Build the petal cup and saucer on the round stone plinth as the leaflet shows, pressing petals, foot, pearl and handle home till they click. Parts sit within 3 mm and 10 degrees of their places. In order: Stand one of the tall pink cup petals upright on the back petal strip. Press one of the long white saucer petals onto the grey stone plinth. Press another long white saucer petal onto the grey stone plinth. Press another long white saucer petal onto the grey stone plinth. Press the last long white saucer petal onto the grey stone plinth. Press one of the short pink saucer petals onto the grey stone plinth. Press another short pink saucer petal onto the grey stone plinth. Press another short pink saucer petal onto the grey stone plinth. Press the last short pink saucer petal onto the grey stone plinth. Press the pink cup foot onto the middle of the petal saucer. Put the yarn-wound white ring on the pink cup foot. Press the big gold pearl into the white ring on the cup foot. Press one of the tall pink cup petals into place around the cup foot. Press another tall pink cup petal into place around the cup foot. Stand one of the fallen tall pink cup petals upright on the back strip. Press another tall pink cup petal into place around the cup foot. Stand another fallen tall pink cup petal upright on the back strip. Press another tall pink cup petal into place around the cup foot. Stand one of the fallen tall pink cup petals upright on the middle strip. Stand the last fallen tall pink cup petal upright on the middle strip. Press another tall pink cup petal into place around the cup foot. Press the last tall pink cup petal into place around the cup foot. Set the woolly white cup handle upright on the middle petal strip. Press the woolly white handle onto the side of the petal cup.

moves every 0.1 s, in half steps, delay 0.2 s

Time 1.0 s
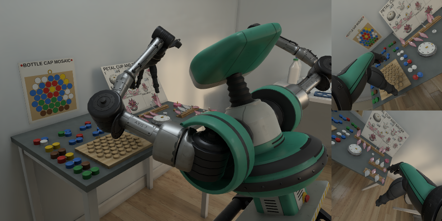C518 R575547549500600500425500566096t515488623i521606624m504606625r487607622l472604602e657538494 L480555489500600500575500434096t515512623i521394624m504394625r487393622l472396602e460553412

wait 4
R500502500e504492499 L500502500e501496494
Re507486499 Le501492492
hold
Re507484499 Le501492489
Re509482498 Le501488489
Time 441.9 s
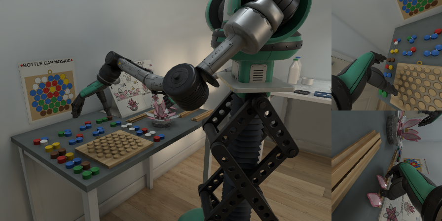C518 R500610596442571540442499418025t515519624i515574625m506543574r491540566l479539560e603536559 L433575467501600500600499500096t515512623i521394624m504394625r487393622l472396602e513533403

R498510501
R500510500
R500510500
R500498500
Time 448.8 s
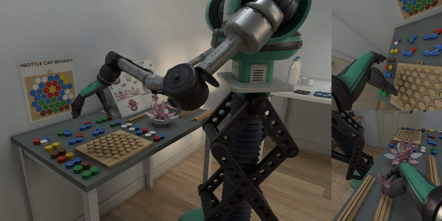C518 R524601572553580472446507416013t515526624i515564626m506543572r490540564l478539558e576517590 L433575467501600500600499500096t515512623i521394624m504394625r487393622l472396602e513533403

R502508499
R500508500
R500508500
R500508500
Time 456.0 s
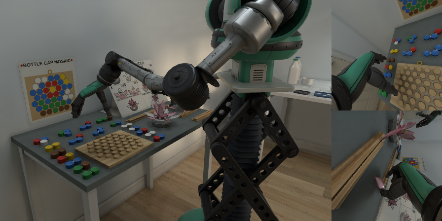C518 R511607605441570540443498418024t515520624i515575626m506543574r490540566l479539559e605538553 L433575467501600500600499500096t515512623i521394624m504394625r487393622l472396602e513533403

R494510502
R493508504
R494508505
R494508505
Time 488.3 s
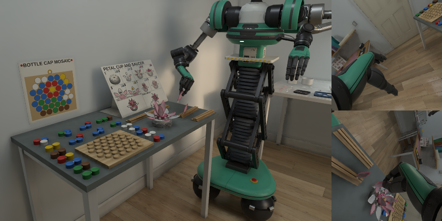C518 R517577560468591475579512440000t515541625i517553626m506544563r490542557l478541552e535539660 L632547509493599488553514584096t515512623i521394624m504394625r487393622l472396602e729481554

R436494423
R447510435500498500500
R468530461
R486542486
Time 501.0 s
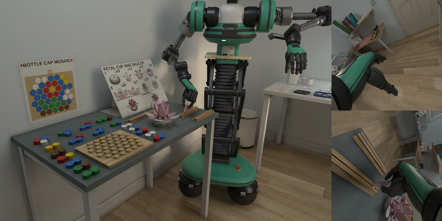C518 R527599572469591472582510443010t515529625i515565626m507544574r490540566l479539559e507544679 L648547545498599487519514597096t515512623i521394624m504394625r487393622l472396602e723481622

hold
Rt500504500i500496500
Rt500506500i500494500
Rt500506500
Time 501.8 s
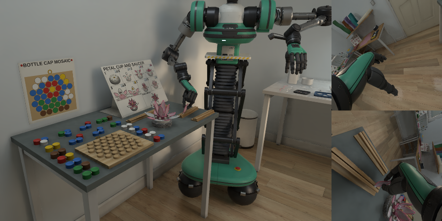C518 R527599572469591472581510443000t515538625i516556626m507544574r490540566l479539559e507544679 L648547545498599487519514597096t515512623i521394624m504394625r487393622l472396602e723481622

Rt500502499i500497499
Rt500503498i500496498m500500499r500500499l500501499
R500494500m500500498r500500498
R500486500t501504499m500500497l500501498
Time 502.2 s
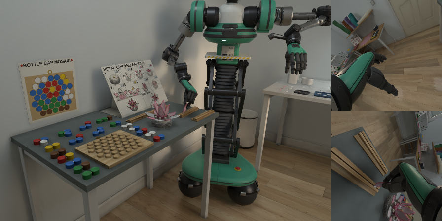C518 R527599572469591472582510443000t515537625i517551625m507544574r490540566l479539559e507544679 L648547545498599487519514597096t515512623i521394624m504394625r487393622l472396602e723481622

R500480500r500501498
R500478500i500501500
R500484500e503502500
R500490500
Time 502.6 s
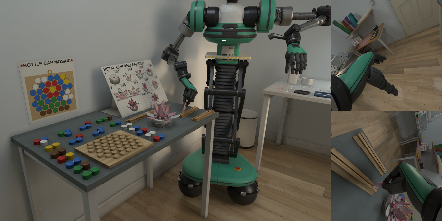C518 R527596572469591472581510443000t515537625i517551625m507544571r490541563l479540557e506543680 L648547545498599487519514597096t515512623i521394624m504394625r487393622l472396602e723481622

R501496502
hold
hold
hold
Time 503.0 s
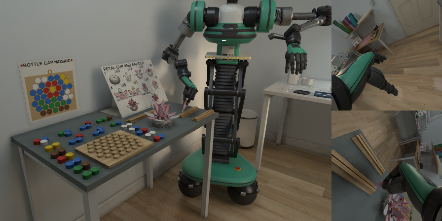C518 R527595572469591472581510443000t515537625i517551625m507544571r490541563l479540557e507544680 L648547545498599487519514597096t515512623i521394624m504394625r487393622l472396602e723481622

R499492498t501511497i500498499m500500499r500500499
R497486497t502515495i501494497m500500497r500500497l500500498
R492478494t501516495i501493497
R488474489502498499500t502515495i502492497m500500497r500500497l501501498
R480472482501488502500t502513495m500500497r500500497l501501498
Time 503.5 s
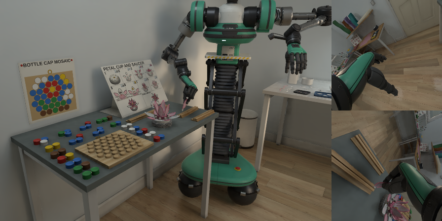C518 R526591572469591472582510443000t515539625i517551625m507544568r490541561l478540555e506543679 L648547545498599487519514597096t515512623i521394624m504394625r487393622l472396602e723481622

R475472479501476502500m500500497l501501498
R470472476501464502500
R464470472500456500500i500493497m500500497r500501498l500500498
R460470468500450500500
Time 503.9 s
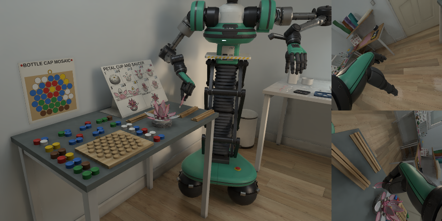C518 R522586568473591468589511456000t515538625i518550625m507544565r490541558l479541553e500540673 L648547545498599487519514597096t515512623i521394624m504394625r487393622l472396602e723481622

R458472465500446500500e481478436
R457472463501444502500i501494497m500501499r499501499l500501499e489480426
R455474462501442502500
R453476461501442502500
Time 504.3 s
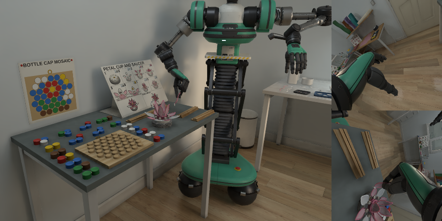C518 R515580560487591460599511492000t515538625i517550625m507544563r490542557l479541552e495535661 L648547545498599486519514597096t515512623i521394624m504394625r487393622l472396602e723481622

R450478458500444500500
R452488457500450500500
R453500459500460503500
R470520473500478503500
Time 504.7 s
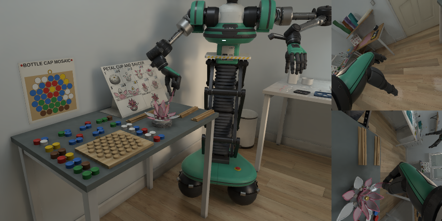C518 R505576551506590457594510534000t515538625i517550625m507545563r490542556l478542551e495528643 L648547545498599487519514597096t515512623i521394624m504394625r487393622l472396602e723481622

R487536490501492502500
R498540501
R500530503
R500518503
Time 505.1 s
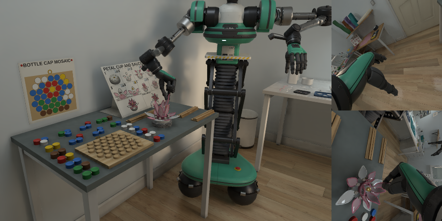C518 R503582548508591458591510540000t515538625i517550625m507545563r490542556l478542551e498526634 L648547545498599487519514597096t515512623i521394624m504394625r487393622l472396602e723481622

R500510500
hold
hold
hold
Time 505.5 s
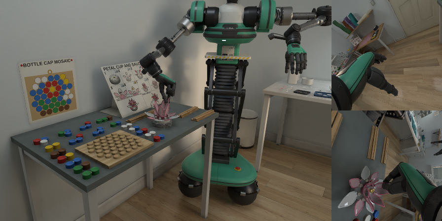C518 R503584548508591458591511540000t515538625i517550625m507545563r490542556l478542551e499526634 L648547545498599487519514597096t515512623i521394624m504394625r487393622l472396602e723481622

R498500501
hold
R501502502t503514495i501494497r500501499
R504504502
R507506502
R507508502
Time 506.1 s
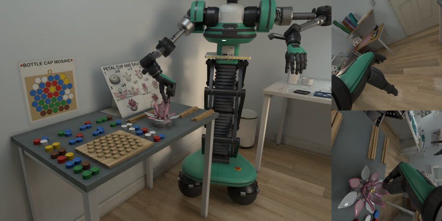C518 R503585549507591458591511540000t515538625i517550625m507545563r490543556l478542551e499527634 L648547545498599487519514597096t515512623i521394624m504394625r487393622l472396602e723481622

R504510502
R500510500
R500512500
R500512500
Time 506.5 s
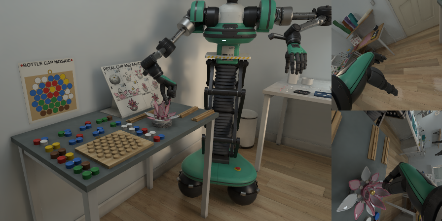C518 R504587549508591458591511540000t515538625i517550625m507545563r490543556l478542551e500527635 L648547545498599487519514597096t515512623i521394624m504394625r487393622l472396602e723481622

R500512500
R500510500
R500510500
R500512500
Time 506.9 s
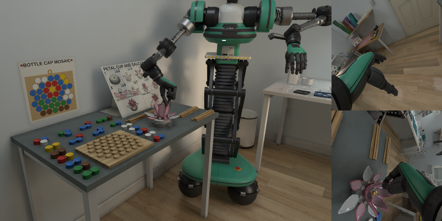C518 R504590549508591458591511540000t515538625i517550625m507545563r490543556l478542551e501528634 L648547545498599487519514597096t515512623i521394624m504394625r487393622l472396602e723481622

hold
R500500500
hold
hold
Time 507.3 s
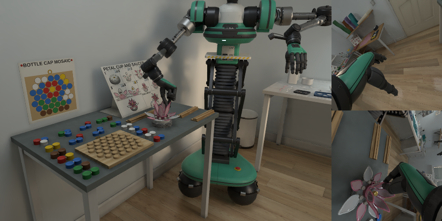C518 R504590549507590458591511540000t515538624i517550625m507545563r490543556l478542551e501528634 L648547545498599487519514597096t515512623i521394624m504394625r487393622l472396602e723481622

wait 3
Ri501496498
Rt502507498i501498499
R500500503t500499500i500501500
hold
Rt500499500i499502501
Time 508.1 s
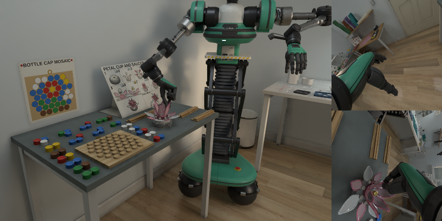C518 R504590549508590458591511540000t515537625i517550625m507545563r490543556l478542551e501528634 L648547545498599487519514597096t515512623i521394624m504394625r487393622l472396602e723481622

Rt500499500i499503501
Rt501498499i499505501
Rt501492499i498514500m500499505r500499502l500500502
Rt501491500i498515501m500498507r500498506l500499503
Rt500495500i499512500m500499508r500498504l500499504
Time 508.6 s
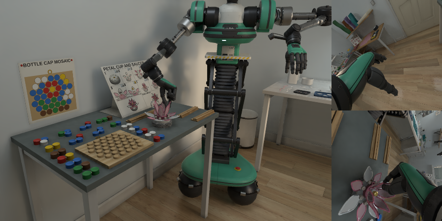C518 R504590549507591458591511540000t515534624i516552626m507545563r490543556l478542551e501528634 L648547545498599487519514597096t515512623i521394624m504394625r487393622l472396602e723481622

Rt499500500i500503499m500500504r500499507l501498506
Rt500504500i500498499m499501503r500499505
Rm499500502r500499505
Rm500500502r500500502
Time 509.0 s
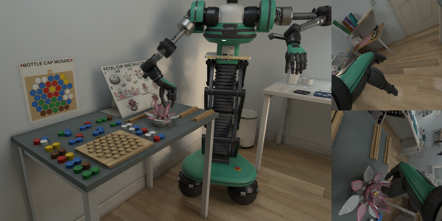C518 R504590549507591458591511540011t515528624i515564626m507544571r490541562l478540557e501528634 L648547545498599487519514597096t515512623i521394624m504394625r487393622l472396602e723481622

Rm500500502r500500501l500500501
Rm500500502
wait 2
R503492500t500499500i500501500
R506484501
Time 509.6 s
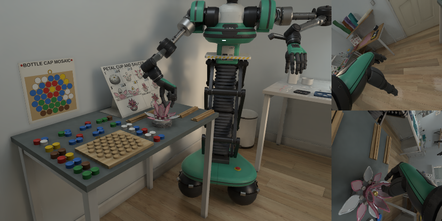C518 R504590549508591458591511540007t515531624i515563625m506543574r490540566l478539559e501528634 L648547545498599487519514597096t515512623i521394624m504394625r487393622l472396602e723481622

R508474504
R511466507t500498500i500502500
R507460515
R502458524500504500500
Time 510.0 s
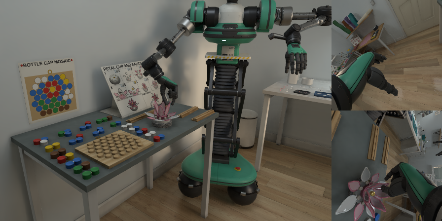C518 R505585550507591458591511540009t515530624i515564625m506544574r490540566l478539559e499528636 L648547545498599487519514597096t515512623i521394624m504394625r487393622l472396602e723481622

R498468523506518501500
R496482517510536500500
R496490514513552500500
R495492512516560500500
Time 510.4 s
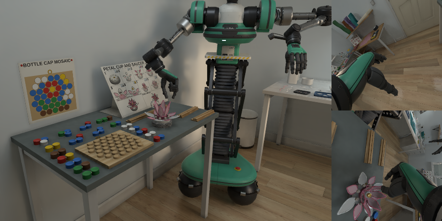C518 R504579554500592462597510524011t515529624i515565625m506544574r490540566l479539559e496529643 L648547545498599487519514597096t515512623i521394624m504394625r487393622l472396602e723481622

R495492512517562499500
R495494512517562496500
R496496508515562493500
R495498504515562493500
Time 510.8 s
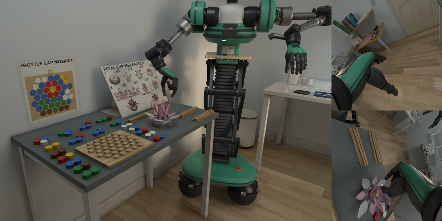C518 R503578557487596477598509482011t515529624i515565625m506544574r490540566l479539559e494531650 L648547545498599487519514597096t515512623i521394624m504394625r487393622l472396602e723481622

R497498503514562491500
R495496504512562490500
R494496508511562488500
R489496512510564487500
